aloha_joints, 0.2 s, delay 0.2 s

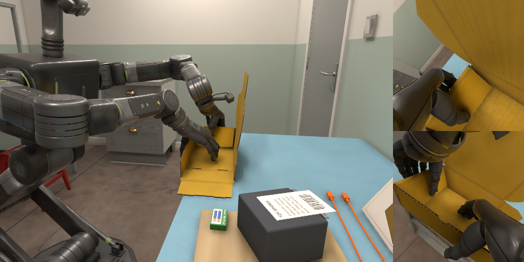R joints 95 18 -92 98 58 -56 72, 517 94 22, -11 27 -96, 92 39 0, 84, tips 15 -3 124, 21 96 125, 4 96 125, -12 97 121, -28 98 106. L joints 107 35 -103 96 71 -108 138, 536 247 36, 0 -1 -100, -18 -98 1, 49, tips 15 -8 124, 21 -72 125, 4 -73 125, -13 -71 122, -28 -73 109. Torso joints 179. Base. Camera 797 -708 356, -32 90 -29, 94 34 0
[1.865, 0.614, -1.802, 1.679, 1.239, -1.893, 2.407, 0.51, 0.015, -0.008, 0.124, 0.021, -0.072, 0.125, 0.004, -0.073, 0.125, -0.013, -0.071, 0.122, -0.028, -0.073, 0.109, 1.650, 0.317, -1.605, 1.705, 1.005, -0.974, 1.255, 0.88, 0.015, -0.003, 0.124, 0.021, 0.096, 0.125, 0.004, 0.096, 0.125, -0.012, 0.097, 0.121, -0.028, 0.098, 0.106, 0.179, 0.000, 0.000, 0.000]

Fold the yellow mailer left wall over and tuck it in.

[1.914, 0.612, -1.868, 1.678, 1.274, -1.851, 2.411, 0.32, 0.015, -0.022, 0.124, 0.021, -0.066, 0.125, 0.004, -0.067, 0.125, -0.013, -0.065, 0.122, -0.027, -0.066, 0.109, 1.636, 0.311, -1.612, 1.683, 1.043, -0.970, 1.234, 0.87, 0.014, -0.002, 0.124, 0.021, 0.096, 0.125, 0.004, 0.096, 0.125, -0.015, 0.092, 0.123, -0.028, 0.098, 0.106, 0.180, 0.000, 0.000, 0.000]
